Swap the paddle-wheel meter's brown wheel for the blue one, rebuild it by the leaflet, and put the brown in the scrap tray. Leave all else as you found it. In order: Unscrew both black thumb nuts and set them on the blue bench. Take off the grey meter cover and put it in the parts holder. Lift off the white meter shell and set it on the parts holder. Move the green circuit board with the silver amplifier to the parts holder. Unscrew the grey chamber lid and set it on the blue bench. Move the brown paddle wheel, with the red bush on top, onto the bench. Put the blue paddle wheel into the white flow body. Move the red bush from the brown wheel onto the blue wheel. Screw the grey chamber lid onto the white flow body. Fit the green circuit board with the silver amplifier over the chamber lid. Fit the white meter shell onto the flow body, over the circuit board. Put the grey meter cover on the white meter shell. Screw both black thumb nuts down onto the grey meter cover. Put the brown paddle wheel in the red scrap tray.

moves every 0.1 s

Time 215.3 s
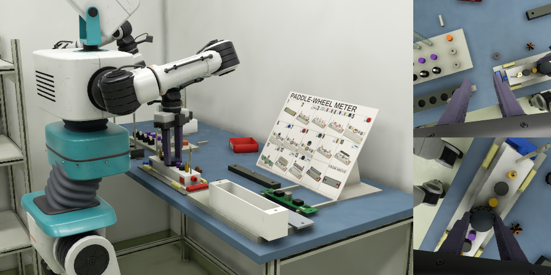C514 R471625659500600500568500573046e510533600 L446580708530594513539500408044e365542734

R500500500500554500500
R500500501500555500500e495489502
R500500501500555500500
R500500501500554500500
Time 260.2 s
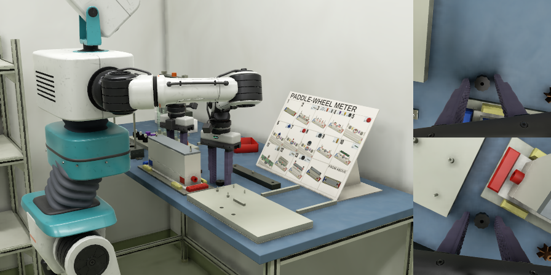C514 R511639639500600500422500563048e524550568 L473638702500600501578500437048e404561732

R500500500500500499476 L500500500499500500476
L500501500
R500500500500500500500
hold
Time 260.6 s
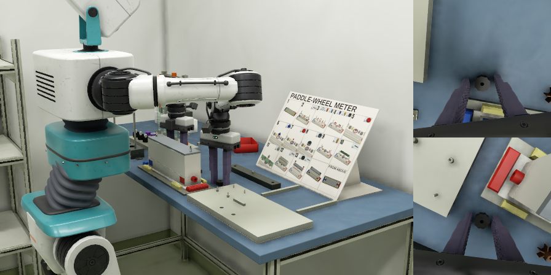C514 R511639639500600500422500563029e524550568 L473639702500600500578500437048e404561732

hold
hold
R500500500500500500494
L500500500501500500494
hold
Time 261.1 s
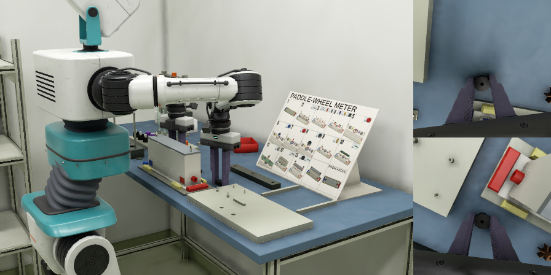C514 R511639639500600500422500563029e524550568 L473639702500600500578500437029e404561732

L500500500500500500500
hold
R500499500 L500499500
R500493500 L500493500
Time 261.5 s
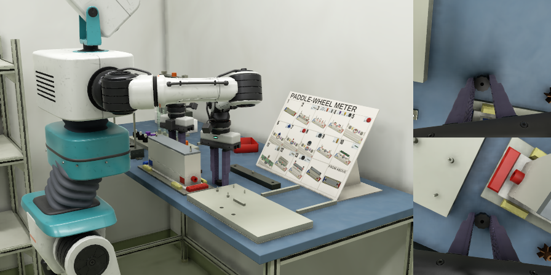C514 R511639639500600500422500563029e524550568 L473639702500600500578500437029e404561732

R500484500 L500485500500499500500
R499472499500498500500 L499472500500497500500
R499461499499496500500 L499461500500494500500
R498453499499492500500e498475496 L498454499500488501500e499478501
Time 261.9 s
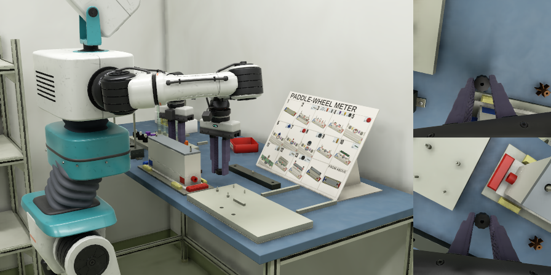C514 R511627639501600500420500561029e524544567 L473627702501600500581499441029e403557733

R496450498500488501500e497474496 L497451498500482501500e500476500
R494451498500486501500e498486497 L495451496500479500500e499479501
R490455498499486500500e496480499 L492455494499479500500e497481501
R478468498499486500500e495477504 L483467489499479501500
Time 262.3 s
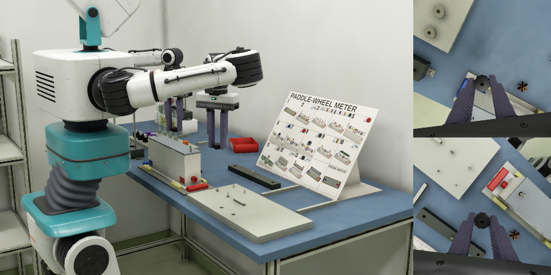C514 R508605638500600500410500543029e523534565 L470606701501600500595499468029e403547733

R465481499500486500500 L473480482500479501500
R460491500500488500500 L470490479500481500500
R463498500500490500500 L471498480500484500500
R475505500500494501500 L480505486499490501500
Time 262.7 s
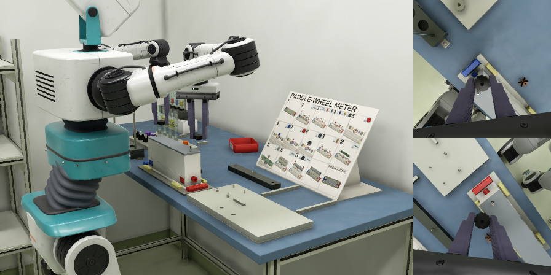C514 R492600638501600500403501526029e521529569 L458600692501600501600499496029e396544734

R488508500500497501500 L490508493499495501500
R496506500 L497506497
hold
hold
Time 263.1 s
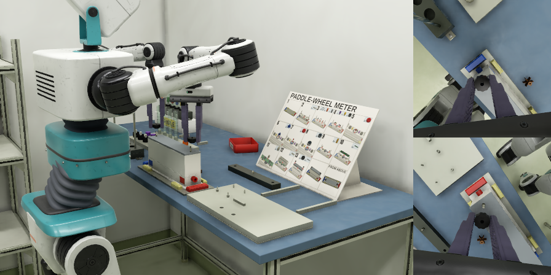C514 R488602638500600500403500523029e521530571 L455602690500600500600500501029e395545735

R500500500
R500501498 L500500498
R499501496 L500501496
R499500495 L501500494
R499500495 L501500494
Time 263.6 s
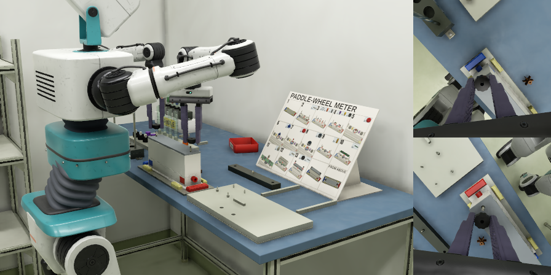C514 R488602637500600500403500523029e522531569 L455602689500600500600500501029e396545735

R499500495 L500500495
R499500495 L500500495
R499500495 L500500494
R499500495 L501500494
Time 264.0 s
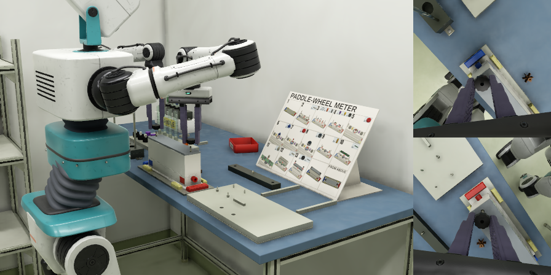C514 R488602635500600500403500523029e522531568 L455602686500600500600500501029e398545734

R499501495 L501501495
R499502496 L500502497
R499503498 L500503498
R500505500 L500505499
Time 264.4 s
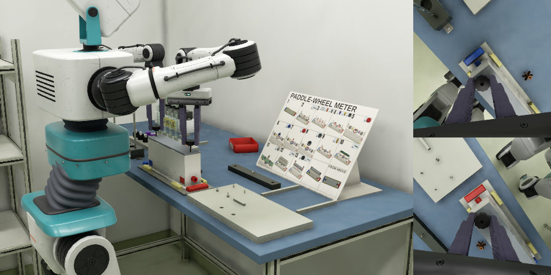C514 R487603633500600500403500523029e522531566 L455603685500600500600500501029e399545734

R500506500 L500506500
R500505500 L500506500
R500505500 L500505500
R500505500 L500505500
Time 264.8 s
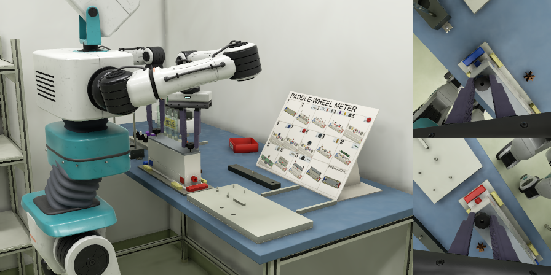C514 R487606633500600500403500523029e523532567 L455606685500600500600500501029e399546734

R500505500 L500505500
R500505500 L500505500
hold
R500500500 L500500500
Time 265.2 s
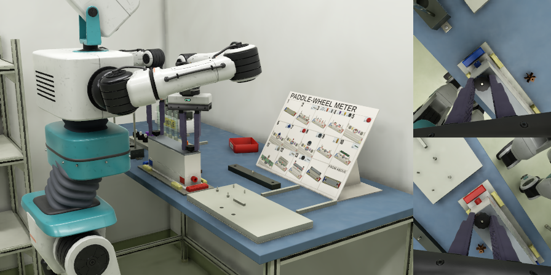C514 R487607633500600500403500523029e523533567 L455607685500600500600500501029e399547734

hold
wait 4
R500500500500523500500 L500500500500523500500
R500500500500546500500 L500500500500546500500
R500500500500554500500e498493501 L500500500500554500500
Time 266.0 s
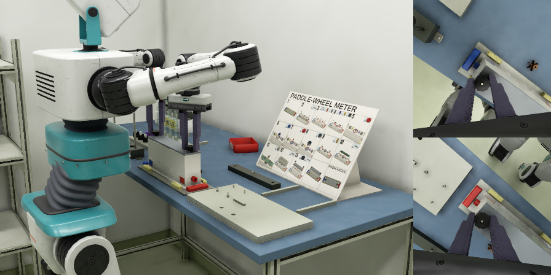C514 R487607633500600500416500555029e522532567 L455607685500600500594500467029e399548734

R500500500500554501500 L500500500500554500500
R500500500500554501500 L500500500500554500500
R500500500500554500500e498491500 L500500500500554500500e501500500
R500500500500555500500 L500500500500554500500
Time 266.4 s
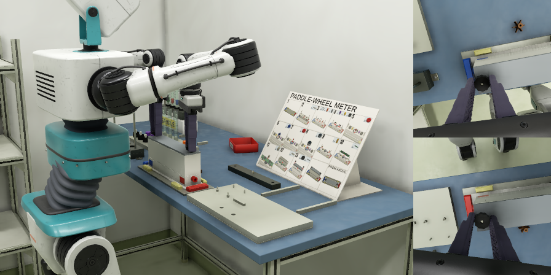C514 R487607633500600500484500599029e522529567 L455607685500600500539500408029e399549734

R500500500500555500500 L500500500500555500500
R500500500500554500500e497490500 L500500500500555500500
R500500500500554500500 L501500499500554500500
R500500500500554500500 L501500499500554500500
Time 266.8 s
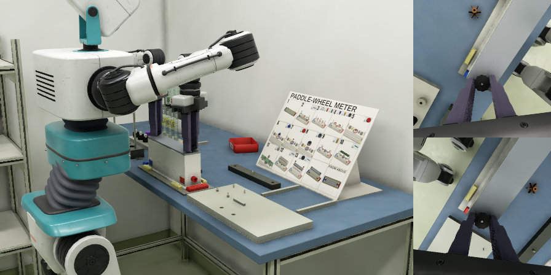C514 R487607633500600500563500578029e521525567 L455607685500600500457500410029e399550734

R500500500500554500500 L500500499500555500500e500499500
R500500501500555500500 L500500499500555499500
R500500501500555500500e495488501 L500500499500554500500
R500500501500554500500 L500500499500554500500
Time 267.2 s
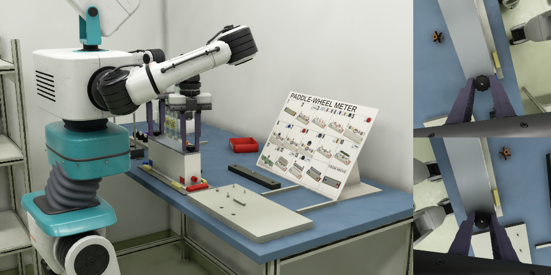C514 R487607633500600500600500505029e519521567 L455607685500600500404500471029e400551734

R500500501500554500500 L500500499500555500500
R500500501500555500500 L500500499500555500500e500501500
R500500501500555500500 L500500499500554500500
R500500501500554499500e494486502 L500500499499554500500
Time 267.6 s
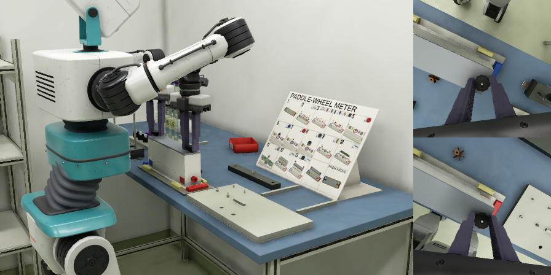C514 R487607633500600500570500429029e517517568 L455607685500600501414500552029e400552734

R500500500500554499500 L500500499499555500500
R501500500500554500500 L500500499500555500500
R501500500500554500500e491485503 L500500499500554500500e500499500
R501500500500555500500 L500500499500554500500
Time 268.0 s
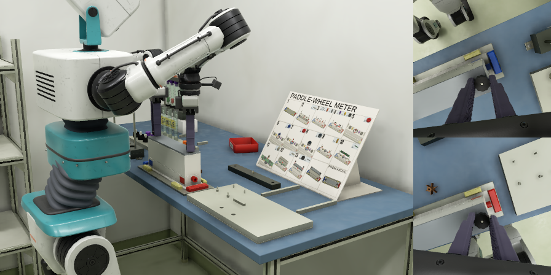C514 R487607633500600500495500400029e514511569 L456607685500600500481500598029e400552734

R501500500500552499510 L500500499500552500510
R501500500500534499508 L500500499500535500508
L500500500500512500500
R500500500500484500500 L500500500500484500500
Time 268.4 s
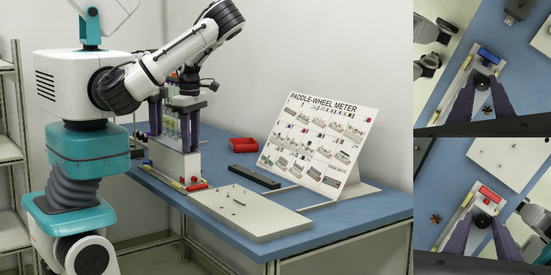C514 R487607633500600500446500416039e511507570 L456607685500600500532500595035e400553734

R500500500500460500500 L500500500500461500500
R500500500500449500500 L500500500500450500500e499496501
R500500500500446500500 L500500500500447500500
R500500500500445500500e506511499 L500500500500446500500
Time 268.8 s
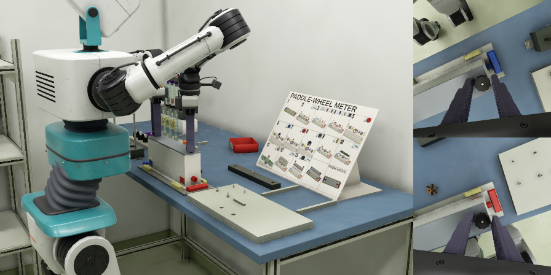C514 R487607633500600500514500401037e515513568 L456607685500600500464500593037e400552734

R500500500500445500500 L500500500500445500500
R500500500500446500500 L500500500500445500500
R500501500500446500500 L500500500499446500500
R500500500500446500500 L500500500499446500500e499497500
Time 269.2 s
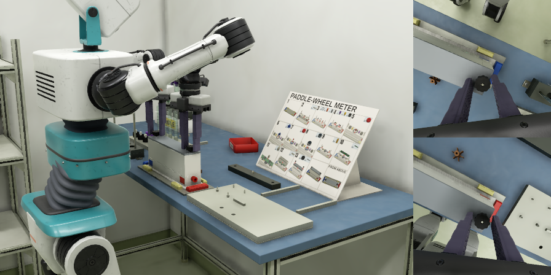C514 R487607633500600500583500444037e518518568 L456607685500600500407500536037e400552734

R500500500500446500500 L499500500500445500500
R500500500500446500500e503508499 L499500500500446500500
R500500500500445500500 L500500500500446500500
R500500500500445500500 L500500500500445500500e501496500
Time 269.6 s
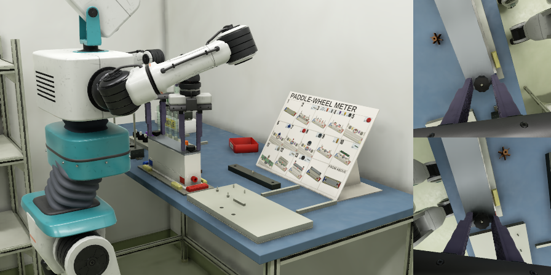C514 R487607633500600500597500525037e519523567 L455607685501600500411500454037e399551734

R500500500500446500500 L500500500500446500500
R500500500500446500500 L500500500500446500500
R500500500500446500500e503508499 L500500500499446500500
R500500500500446500500 L500500500499446500500
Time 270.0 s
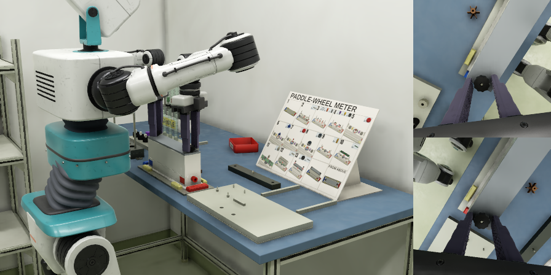C514 R487607633500600500547500588037e521527567 L455607685500600500474500403037e399550734

R500501499500446500500e501506501 L500500500500445500500
R500500500500445500500 L500500500500445500500
R500500500500445500500e501504500 L500500500500446500500e500495500
R500500500500446500500 L500500500499446500500
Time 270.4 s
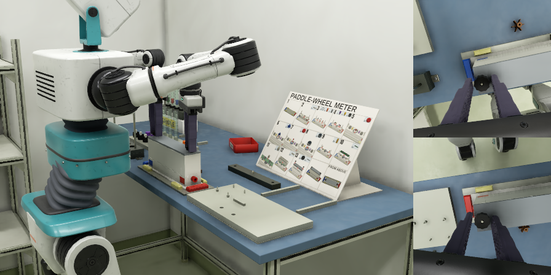C514 R487607633500600500465500594037e522530567 L455608685500600501555500416037e399549734

R500500500500446500500 L500500500499446500500
R500500500500446500500 L500500500500446500500
R500500500500446499500 L500500500500446500500
R500500500500446499500e501504501 L500500500500445500500e499496500
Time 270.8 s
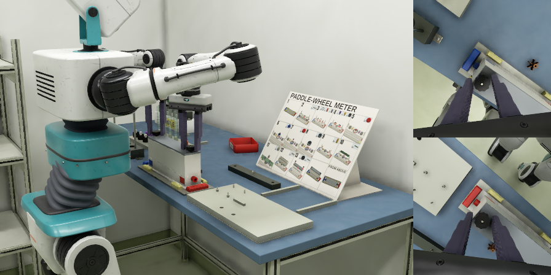C514 R487607633500600500407500537037e523534567 L455607685500600500599500484037e399548734

R500500500499449500487 L500500500500449500487
R500500500500466500500 L500500500500466500500
R500501500500484500500 L500500500500484500500
hold
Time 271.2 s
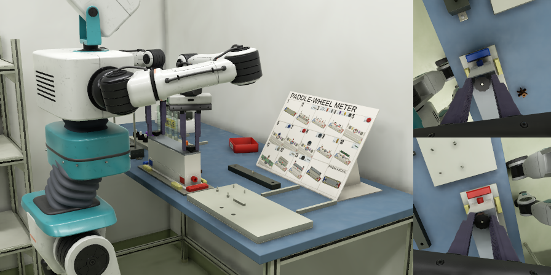C514 R487607633500600500401500485029e523535567 L455607685500600500593500537037e399547734

hold
hold
R500500500500500500494
L500500500500500499494
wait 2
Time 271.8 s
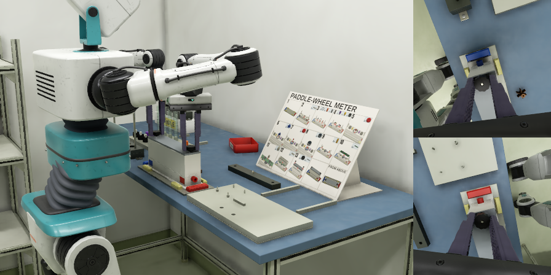C514 R487607633500600500401500484029e523535567 L455607685500600500593500538029e399547734

R500500500500523500500 L500500500500523500500
R500500500500547500500 L500500500500547500500
R500500500500554500500e498492500 L500500500500554500500e500500500
R500500500500554500500 L500500500500554500500
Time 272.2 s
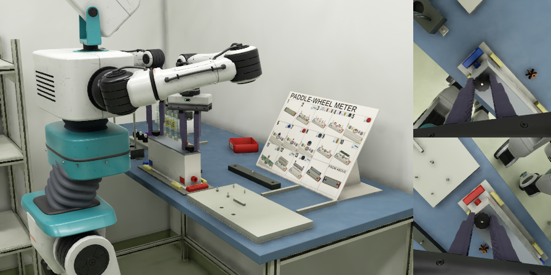C514 R487607633500600500408500539029e523533567 L455607685500600500598500483029e399548734

R500500500500554500500 L500500500500554500500
R500500500500554500500e498492500 L500500500500554500500
R500500500500554500500 L500500500500554500500
R500500500500555500500 L500500500500555500500
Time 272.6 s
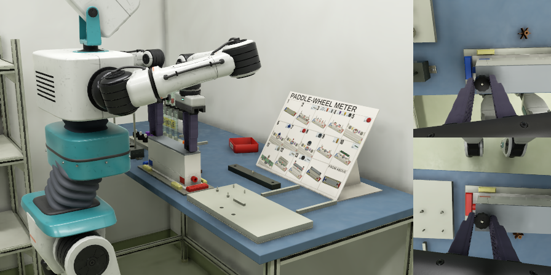C514 R487607633500600500467500594029e522530567 L455608685500600500554500416029e399549734

R500500500500555500500e498491500 L501500500500555500500e501499500
R500500500500554500500 L501500500500554500500
R500500500500554500500 L501500500500554500500
R500500500500555500500e497491500 L500500500501555500500
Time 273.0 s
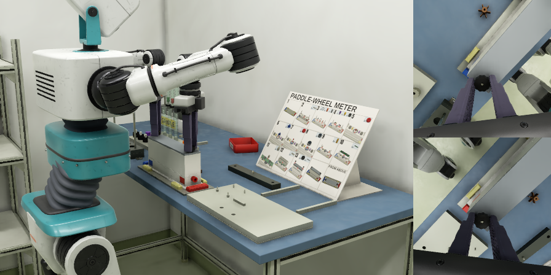C514 R487607633500600500548500588029e521527567 L455608685500600500473500404029e399550734

R500500500500555500500 L500500499500555500500
R500500500500554500500 L500500499500554500500
R500500500500554500500e496490501 L500500499500554500500e500499500
R500500500500554500500 L500500499500555500500
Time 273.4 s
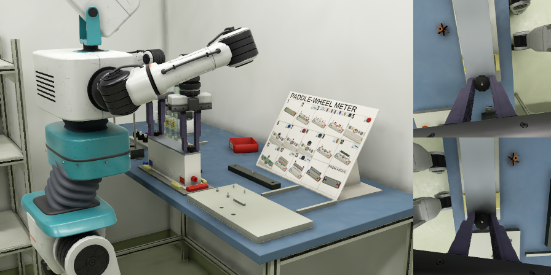C514 R487607633500600500597500523029e519523567 L455608685500600500410500456029e399551734

R500500500500555500500 L500500499500555500500
R500500500500555500500e496490501 L500500499500554500500
R500500500500554500500 L500500499500554500500
R500500500500554500500e494487502 L500500499500555500500
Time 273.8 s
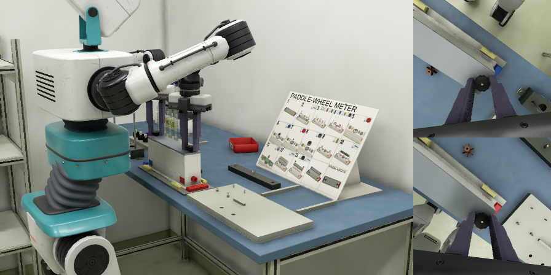C514 R487607633500600500582500443029e518518568 L455608685500600500407500537029e400552734

R500500500500554500500 L500500499500555500500
R500500500500554500500 L500500499500554500500e500499500
R500500500500555500500 L500500499500554500500
R500500500500555500500 L500500499500555500500
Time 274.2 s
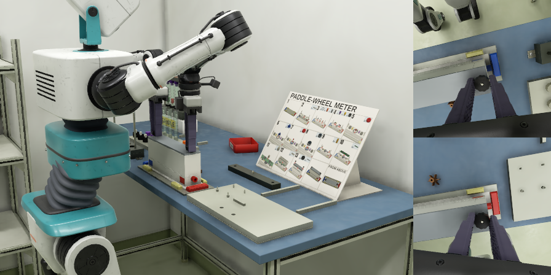C514 R487607633500600500512500401029e515513569 L455608685500600500465500594029e400552734

R500500500500554500500 L500500499500555500500
R500500500500551500510e490485503 L500500499500551500510
R500500500500534500508 L500500500500534500508
L500500500500512500500
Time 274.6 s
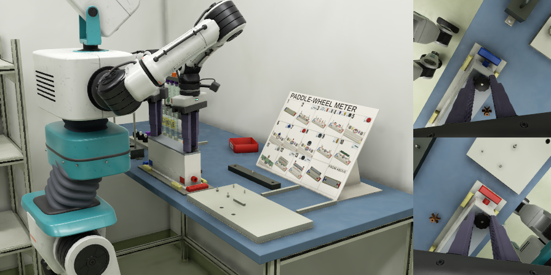C514 R487608633500600500445500416029e512507570 L455608685500600500534500594037e400553734

R500500500500482500500 L500500500500482500500
R500500500500457500500 L500500500500457500500e500496500
R500500500500447500500 L500500500500447500500
R501500500500445500500 L500500500500446500500
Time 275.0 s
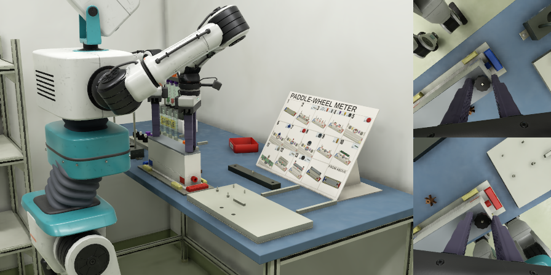C514 R487607633500600500493500400037e514511569 L455608685500600500484500599037e400552734

R500501500500446500500 L500500500500446500500
R500500500500446500500 L500500500500445500500e499497501
R500500500500445500500e504510499 L500500500500445500500
R500500500500446500500 L500499500500446500500
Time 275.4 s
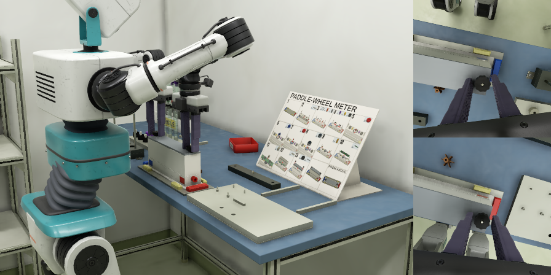C514 R487608633500600500570500429037e517517568 L455608685500600500416500554037e400551734

R500500500501446500500 L500500500500446500500
R500500500500446500500 L500501500500446500500
R500500500500446500500e503508500 L500500500500446500500
R500501500500445500500 L499500500500445500500
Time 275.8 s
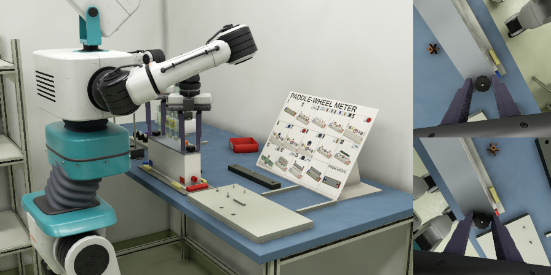C514 R487608633500600500600500504037e519522567 L456608685500600500403500474037e400551734

R500500500500445500500 L499500500500445500500
R500500500500446500500 L500500500500446500500e500495501
R500500500500446500500 L501500500500446500500
R500500500500446500500e502507500 L500500500499446500500
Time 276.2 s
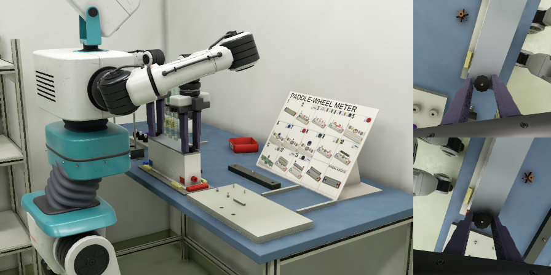C514 R487608633500600500564500577037e521527567 L456608685500600501455501411037e400550734

R500500500500446500500 L500500500499446500500
R500500500500446500500 L500500500500445500500
R500500500500446500500e501505501 L500500500500445500500
R500501500499446500500 L500500500500446500500
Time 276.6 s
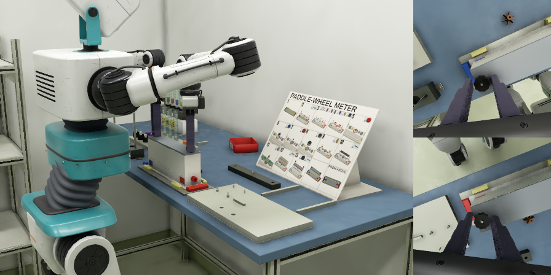C514 R487608633500600500486500599037e522530567 L455608685500600500536500407037e399550734

R500500500500445500500 L500500500500446500500e499495500
R500500500500445500500 L500500500500446500500
R500500500500446499500 L500500500500446500500
R500500500500446500500 L500500500499446500500
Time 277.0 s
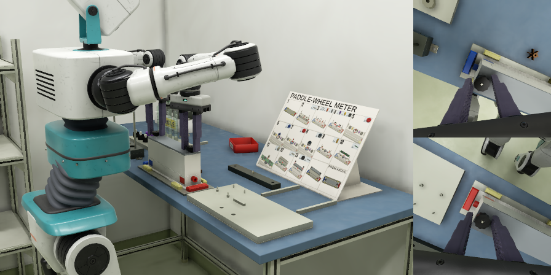C514 R487608633500600500417500556037e523533567 L455608685500600501593500464037e400548734

R500500500500446500500 L500500500499445499500
R500500500500449500487e500504500 L500500500500449500487e500496501
R500500500500466500500 L500500500500466500500
R500500500500484499500 L500500500500484500500
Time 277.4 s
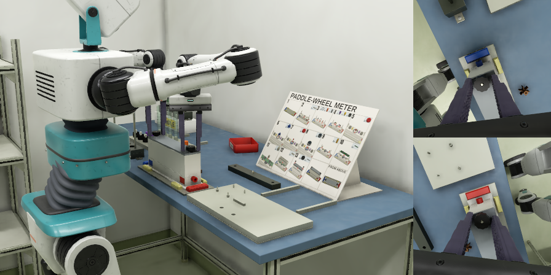C514 R487608633500600500401500489033e523535567 L455608685500600500594500534037e399547734

R500500500
R500500500500499500500 L500500500500499500500
hold
R500500500500500500494 L500500500500500500494
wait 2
